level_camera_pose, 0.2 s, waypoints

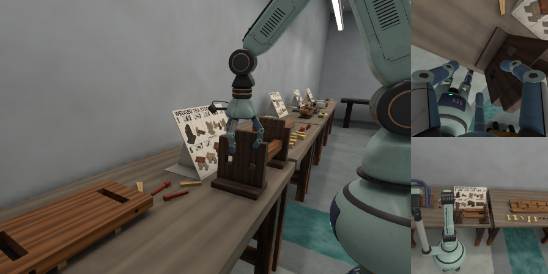R 118 203 722, 4 100 6, 53 -8 84, 85, tips 0 -51 147, 44 25 146, -44 25 146. Base. Camera 399, 1 25 97, 100 -4 0
R530551430504600506553492584085t500500500i500500500m500500500 B500500500

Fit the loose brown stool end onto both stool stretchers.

R525563430503600506553493584086
